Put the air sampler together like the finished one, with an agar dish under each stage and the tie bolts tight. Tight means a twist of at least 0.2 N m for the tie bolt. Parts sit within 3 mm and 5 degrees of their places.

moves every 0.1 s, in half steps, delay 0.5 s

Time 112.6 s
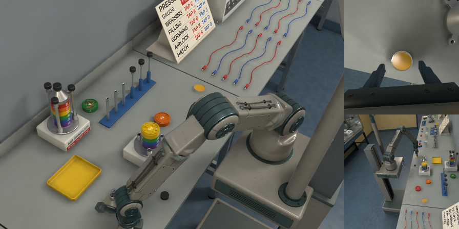C545 R484807404501600503518497598074e537678423

R502506500500500500496
R502516500500500500493
R502522500
R502522500
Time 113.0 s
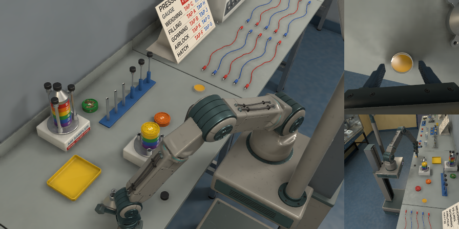C545 R484809404501600503518497598074e536680423

R502520502
R502516500
hold
R500502500500500498503
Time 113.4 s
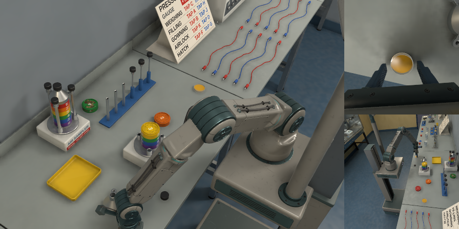C545 R484811404501600503518497598067e536681423

R500500500500500498480
R500500502
hold
hold
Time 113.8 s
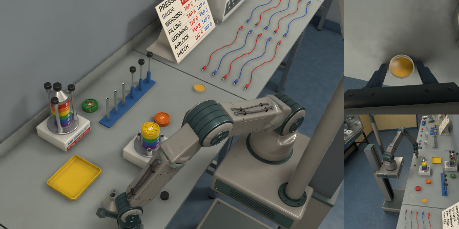C545 R485815404501600503518497598067e535684422

hold
hold
hold
hold
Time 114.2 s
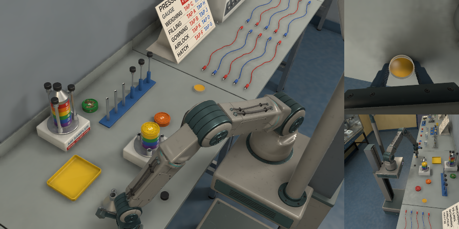C545 R484815404502600503518497598054e534684423

R500494500
R500486500
R500478500
R500470500
R500458500
R503450504
R503440516
R503436532500502500500
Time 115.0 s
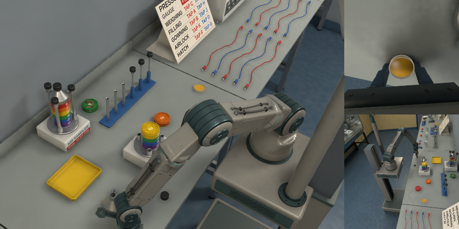C545 R484814404502600503518497598054e535683423

R506444550500504500500
R508456563500504500500
R509466569500506500500
R512468571500506500500
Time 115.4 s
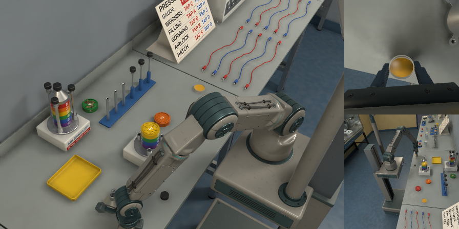C545 R485806404501600503518497598054e537677424

R512468571500506500500
R511468569
R511468569500504498500
R512468571502506498500
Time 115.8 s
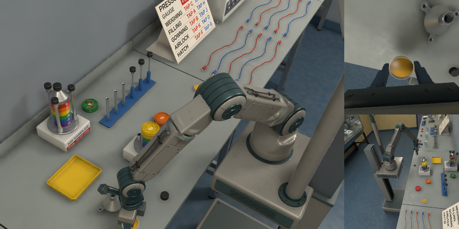C545 R486794414501600502520497598054e541666431

R512468571502506500500
R511468569500506500500
R512468571500506500500
R510468571500506500500e520476533
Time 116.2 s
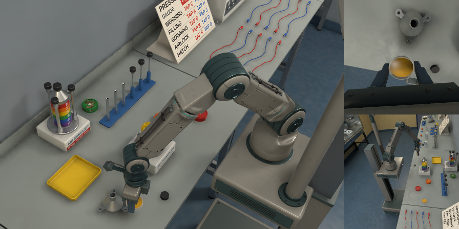C545 R488787429501600502524498597054e543658440

R510468571
R511470569500504500500
R510470573500506500500
R512472573500506500500
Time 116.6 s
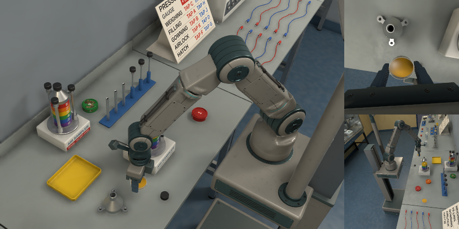C545 R491780444501600502528497596054e546651449

R510478573502506500500
R510484573502506500500
R510492575500504498500
R510496575500504500500
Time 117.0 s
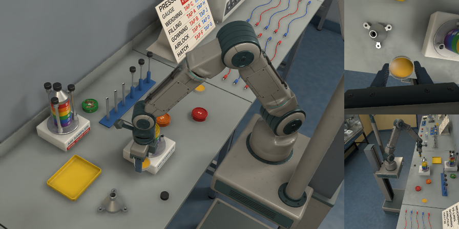C545 R493774459501600502531498595054e551646457

R509500569500506500500
R508500563
R507502556502504500500
R508502547
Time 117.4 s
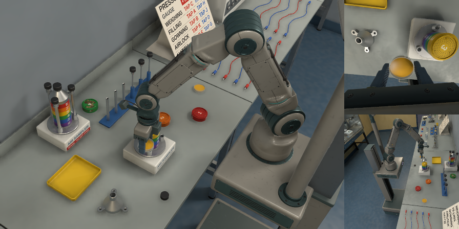C545 R495769475501600502535497594054e554643465

R506504539500502500500
R506508534500502500500
R504512524500502500500
R502512514
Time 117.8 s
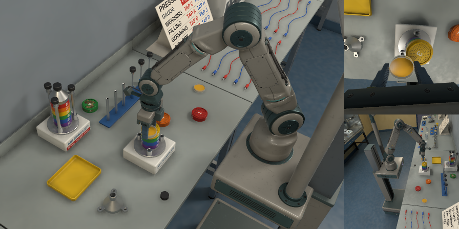C545 R497769489502600502538498592054e554642472

R501512506
R501514504
R500510502
hold
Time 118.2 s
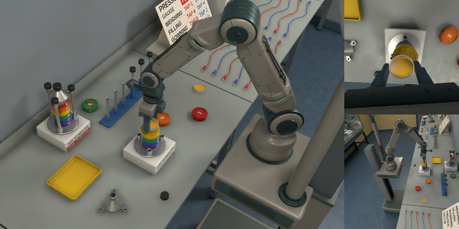C545 R498770498502600502540497592054e553643476

hold
R500504500
R498508498
R498512498
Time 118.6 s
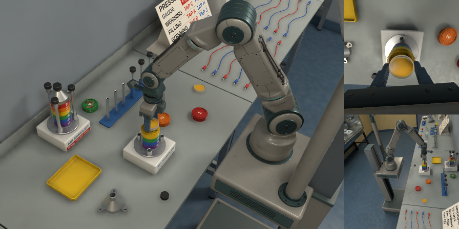C545 R499772501502600502540497591054e551644477

R498512500
R500510502
R500508500
hold
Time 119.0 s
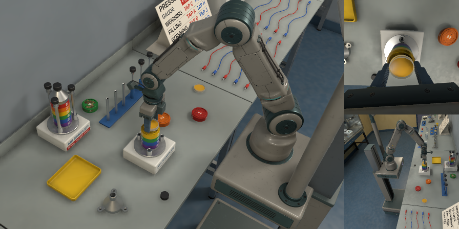C545 R499774501502600502541497591054e550645477

hold
R500502500500500500515
R500502500500500500512
hold
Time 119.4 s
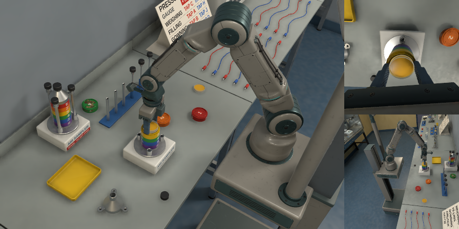C545 R498776501502600502541497591054e548646477

hold
hold
hold
R500490500
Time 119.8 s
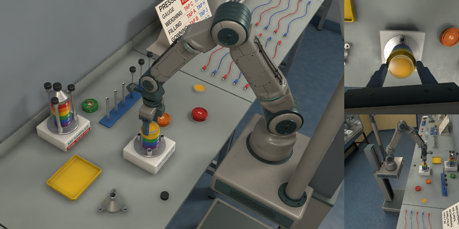C545 R498776500502600502541497591069e548646477

R502478502
R503468506
R504464513500500500503
R505464532e521486503
R512470551500500500507
R519482568500498500500
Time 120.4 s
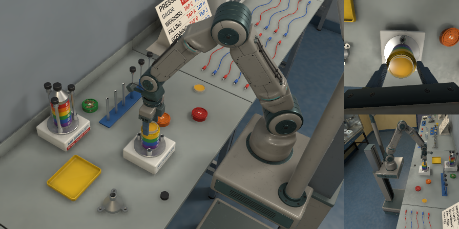C545 R498775500502600502541497591066e548646477

R524496583500496500504
R525508591
R523516591500496500505
R523528588500494500500
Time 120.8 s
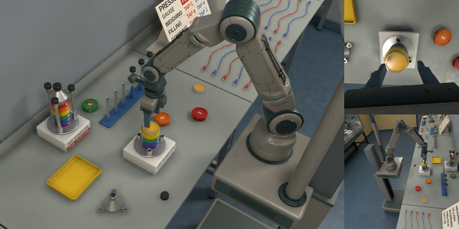C545 R499768505501600502541497591073e553643478

R522540584500494500504
R521550580500496500500
R518554574500496500500
R516562558502496500500
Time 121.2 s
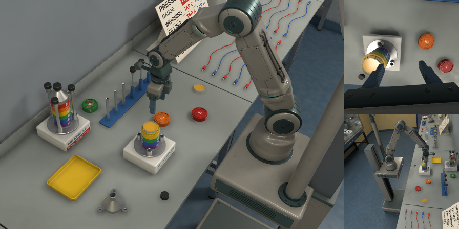C545 R504767523501600502539498592082e554642485

R511568541502496500500
R506570521
R502566510500500500505
R500560500
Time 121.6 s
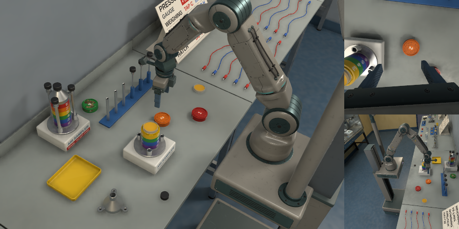C545 R509776540501600502535498594086e550648498

R500556498500500502497
R500548498
R500540500
R500532500
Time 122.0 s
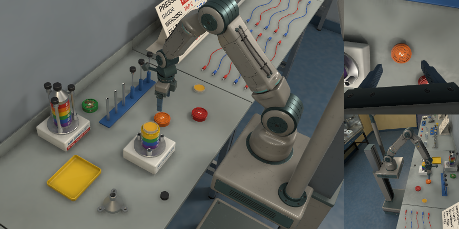C545 R511791548502600502533497595089e544657508

R500526500
R500520500
R500516500
hold
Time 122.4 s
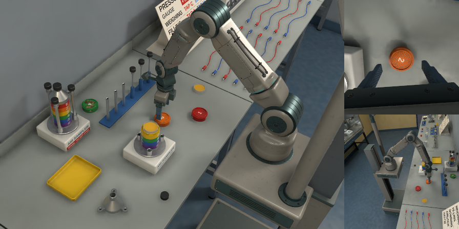C545 R511802548501600502533498595088e540664514

hold
R500500500
hold
R500502500500500500497
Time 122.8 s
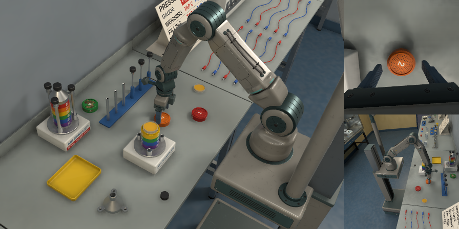C545 R510807548501600502533498595088e538668516

R502508500500500500507
R502518500500500498496
R502524500
R500526498
R502522498
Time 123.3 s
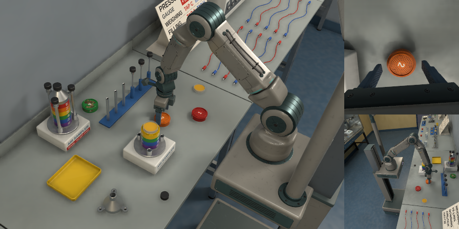C545 R511808548501600502533498595088e537669517

R502516498
R500510500
R500504500502500500503
hold
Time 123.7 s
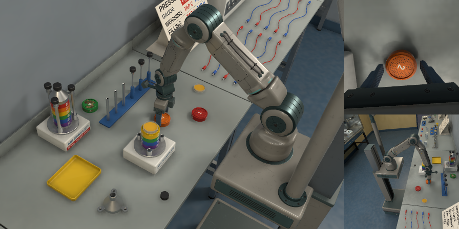C545 R511812547502600502533497595081e536672518

R500498500500500500460
R500498502500500500460
R500500502500500500460
hold
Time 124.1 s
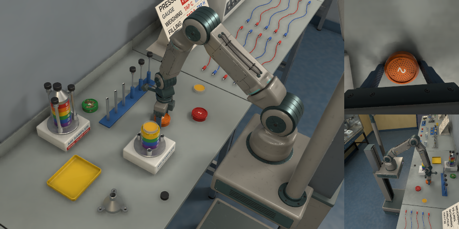C545 R511815547502600502533497595082e535675519

hold
hold
R500500500500500500460
R500500500500500500490
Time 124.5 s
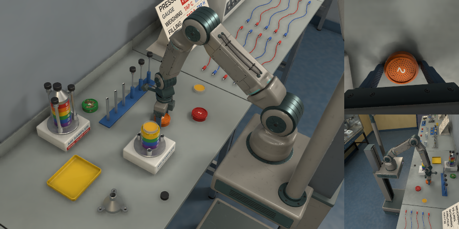C545 R511815547502600503533497594084e535675519

R500500500500500500490
R500500500500500500490
hold
hold
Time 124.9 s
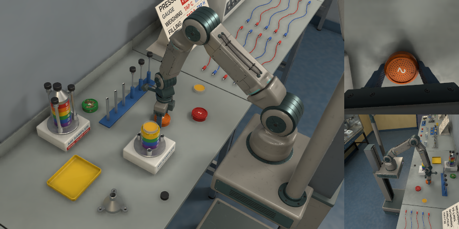C545 R511815547502600502533497594069e535675519

R500494500
R500486500
R500476500
R500470498e505478483
R500460498
R500448500
R500434502
R500426500
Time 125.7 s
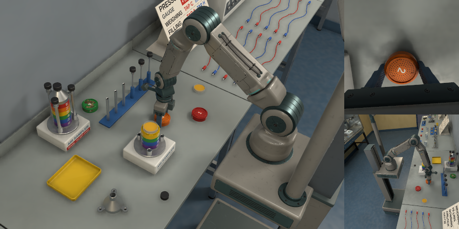C545 R511814547502600502533497594069e535674518

R502422500500500500500
R501422496
R498424490500502500500
R494428479500504500500
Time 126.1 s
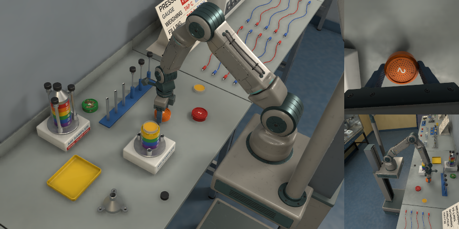C545 R511806547502600502533497594069e537668515

R490436461500506500500
R488446449500508500500
R485454444500510498500
R484460440500512498500
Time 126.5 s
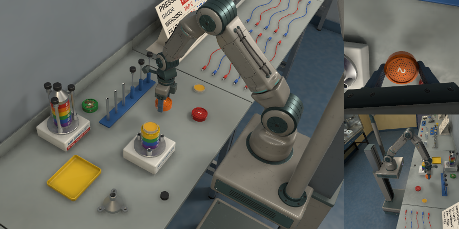C545 R511789547502600503533497595069e544657508

R482466438500512500500e514480449
R483470436500512500500
R483480432498512500500
R483490432498512500500
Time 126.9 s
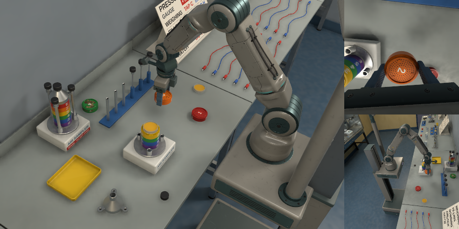C545 R509776540501600503537497593069e550648498

R481496434500512500500
R481498436500512500500
R484500442500510500500
R488502449500510500500
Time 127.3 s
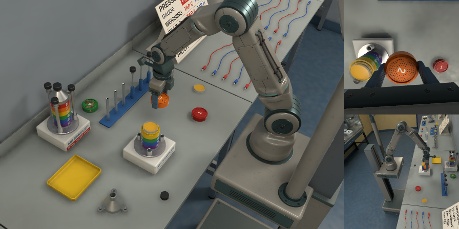C545 R506768527502600503545497589069e553644487

R489506457498508500500
R490510465498506500500
R492514475500506500500
R495518485
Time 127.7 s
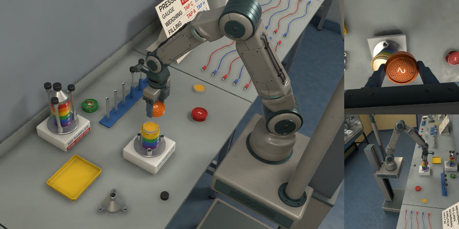C545 R502767512502600502553497585069e554642480

R499518492
R500516498
R500508500
hold
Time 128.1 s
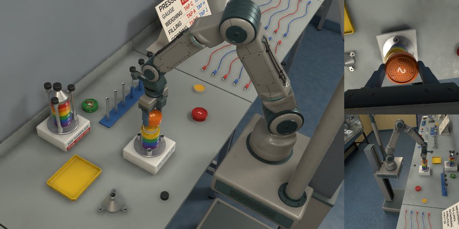C545 R499768503502600502558497582069e553643476

hold
R502504498
R502508498
R500512498
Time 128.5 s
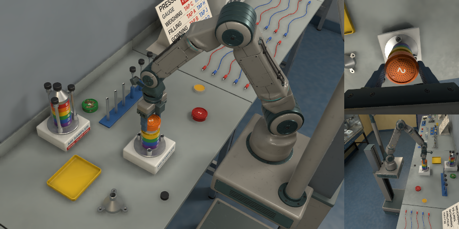C545 R499772501503600502559497581069e550644475

R500512500
R500514502
R500514502
R500512500
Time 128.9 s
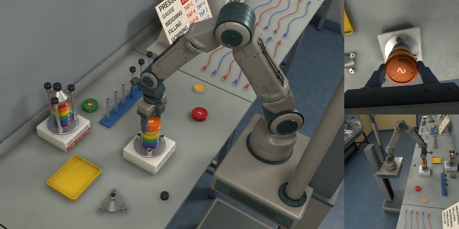C545 R499773501502600502559497581069e550645475

R500508500
hold
hold
R502502500500500500514
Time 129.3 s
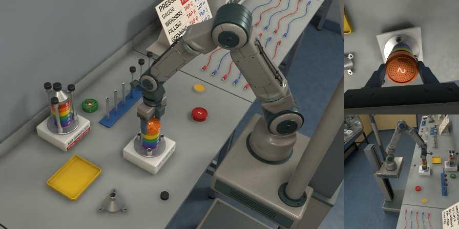C545 R499776501502600502559497581069e548646475

R502502500500500502510
hold
R500500500500500500500
hold
hold
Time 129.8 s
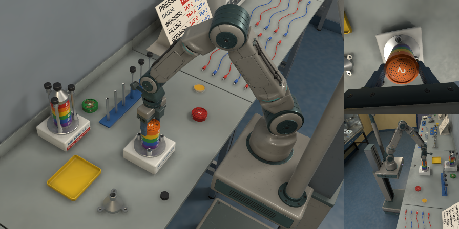C545 R499777500503600502559497581069e547647475

hold
R500490500
R500478502
R501466504
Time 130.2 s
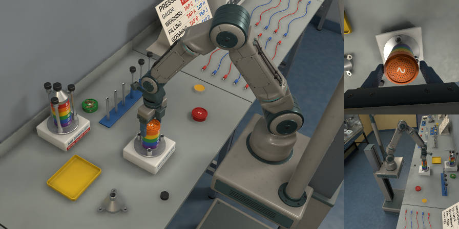C545 R499777500502600502559497581079e547647475

R503460508e525482492
R509456519
R518458534500500500503
R532472558
